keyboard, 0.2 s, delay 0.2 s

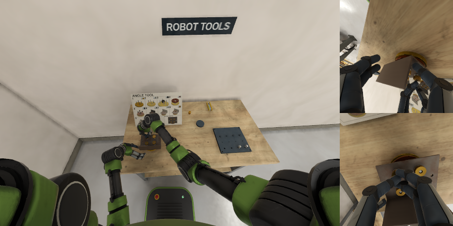R -181 799 406, 0 100 0, 100 0 -2, 0, tips 0 2 141, 12 7 147, -12 -4 143. L -208 800 285, 61 77 17, -58 29 76, 69, tips 0 44 145, 12 -42 146, -12 -42 147. Base. Head 0 52. Camera 887, 0 79 62, 100 0 0

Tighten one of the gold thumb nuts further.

R> d12 r2 s10 q5 z33 thumb 0 -1 0 index 0 1 0 middle 0 3 0 L> x1
